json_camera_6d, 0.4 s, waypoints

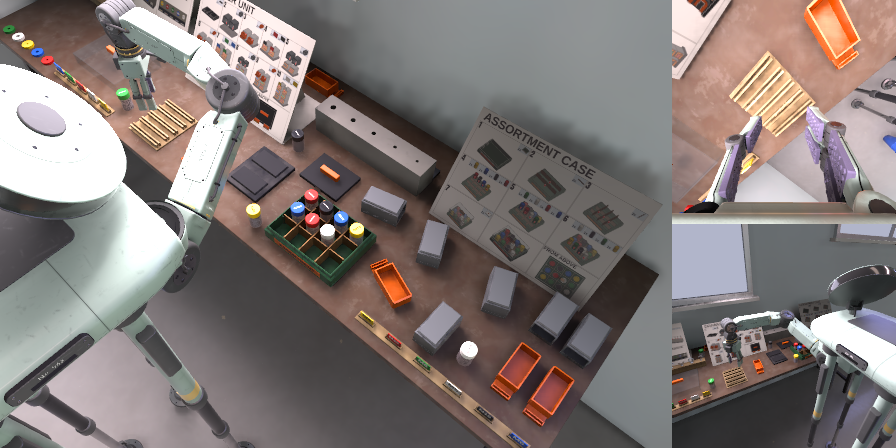R -496 -340 1432, 0 55 83, 6 83 -55, 56. Base. Camera 1143, 0 -56 -83
{"arm": {"position": [-0.496, -0.340, 1.432], "rotation": [0.998, -0.048, 0.034, 0.059, 0.831, -0.553], "gripper": 0.056}, "base": [0.000, 0.000, 0.000]}

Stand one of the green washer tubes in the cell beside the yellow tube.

{"arm": {"position": [-0.496, -0.340, 1.432], "rotation": [0.998, -0.047, 0.035, 0.059, 0.831, -0.553], "gripper": 0.056}, "base": [-0.004, 0.032, -0.001]}
